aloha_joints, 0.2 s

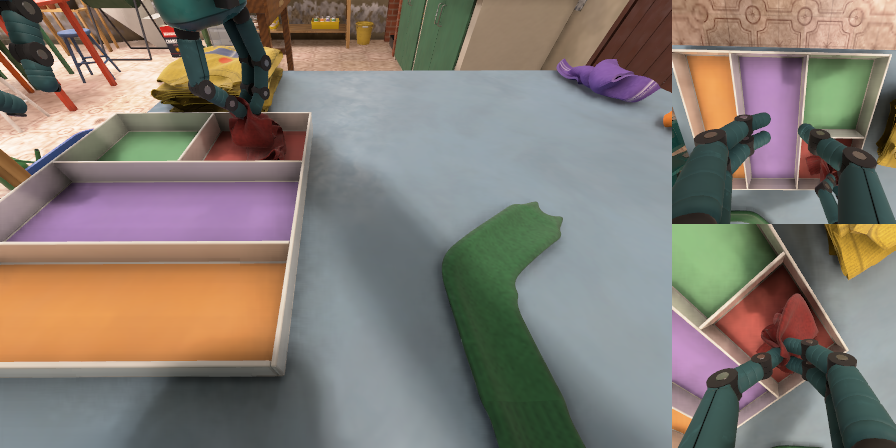R joints 105 1 -95 42 -79 77 -84, 517 123 77, 10 -7 -99, 82 -57 12, 0, tips 0 -9 143, 12 7 145, -12 8 145. L joints 122 75 -123 116 -74 60 50, 410 272 138, 1 0 -100, 100 -3 1, 30, tips 0 24 146, 12 -23 147, -12 -22 147. Torso joints 481. Base. Head 0 49. Camera 186 0 213, 66 0 -75, 0 -100 0
[2.121, 1.316, -2.145, 2.017, -1.287, 1.039, 0.867, 0.24, 0.000, 0.024, 0.146, 0.012, -0.023, 0.147, -0.012, -0.022, 0.147, 1.840, 0.015, -1.650, 0.736, -1.378, 1.339, -1.463, 0.00, 0.000, -0.009, 0.143, 0.012, 0.007, 0.145, -0.012, 0.008, 0.145, 0.481, 0.000, 0.000, 0.000, -0.002, 0.852]

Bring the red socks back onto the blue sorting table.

[2.120, 1.315, -2.145, 2.016, -1.287, 1.039, 0.867, 0.24, 0.000, 0.024, 0.145, 0.012, -0.023, 0.147, -0.012, -0.023, 0.147, 1.857, 0.031, -1.639, 0.739, -1.368, 1.358, -1.475, 0.00, 0.000, -0.004, 0.142, 0.012, 0.005, 0.144, -0.012, 0.005, 0.144, 0.481, 0.000, 0.000, 0.000, -0.002, 0.853]
